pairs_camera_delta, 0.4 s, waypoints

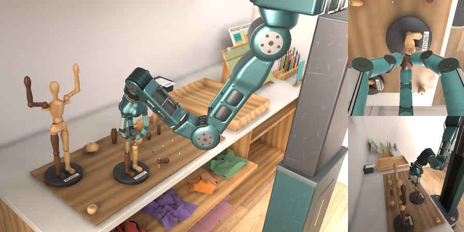R -143 67 1205, -6 88 47, 34 46 -82, 14, tips 0 -14 152, 14 8 152, -14 8 152. Base. Camera 785, 6 -89 -46

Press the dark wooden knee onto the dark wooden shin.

position x=-19 y=+34 z=-15 rotation rx=-0.4 ry=+0.0 rz=+0.0 grip=-14 thumb thumb_x=+0 thumb_y=+16 thumb_z=-9 index index_x=-21 index_y=-12 index_z=-14 middle middle_x=+21 middle_y=-12 middle_z=-13 | base forward=+0 left=+0 turn_left=+0.0
